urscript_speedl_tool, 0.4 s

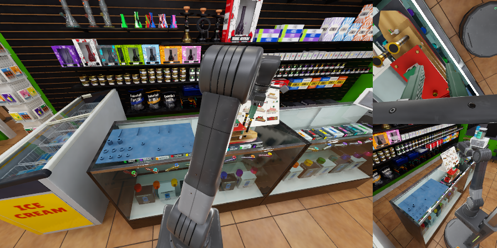R 328 329 538, 0 100 0, -36 0 -93, 32. Head 4 36. Camera 579, 0 59 81, 100 0 0

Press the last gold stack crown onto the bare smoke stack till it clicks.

speedl(in_tool([-0.032, 0.103, -0.029, 0.00, 0.00, 0.00]), a=5)
rq_move(116)
set_head([0.00, 0.00])
